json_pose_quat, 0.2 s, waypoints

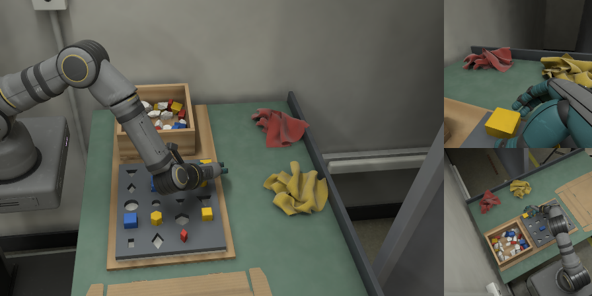R 557 -14 46, 1 73 -68, 100 -1 0, 43, tips 13 11 104, 18 67 105, 3 67 105. Base. Camera 421 -851 897, 15 72 -67, 99 -16 5
{"arm": {"position": [0.557, -0.014, 0.046], "rotation": [0.278, -0.653, -0.644, -0.283], "gripper": 0.043, "thumb": [0.013, 0.011, 0.104], "index": [0.018, 0.067, 0.105], "middle": [0.003, 0.067, 0.105]}, "base": [0.000, 0.000, 0.000]}

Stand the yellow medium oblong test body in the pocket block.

{"arm": {"position": [0.557, -0.012, 0.047], "gripper": 0.044, "thumb": [0.012, 0.011, 0.104]}}
